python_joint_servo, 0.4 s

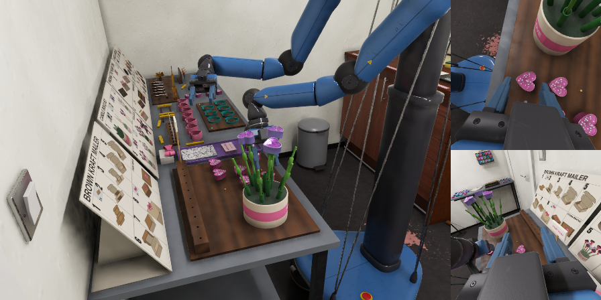R joints 27 18 79 73 -93 -83, 594 -235 260, 42 86 -29, 90 -44 0, 57. L joints -46 29 50 -26 -101 129, 450 -31 71, 7 56 -83, 99 -14 0, 57. Torso joints 839. Base. Camera 899 829 660, -30 -83 -48, -93 37 -6
right.servo_j([0.466, 0.321, 1.380, 1.280, -1.618, -1.446])
right.gripper.move(0.057)
left.servo_j([-0.810, 0.503, 0.877, -0.461, -1.761, 2.243])
left.gripper.move(0.057)
torso.move(0.839)
base.move(0.000, 0.000, 0.000)

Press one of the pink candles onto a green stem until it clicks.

left.servo_j([-0.788, 0.507, 0.791, -0.463, -1.677, 2.261])
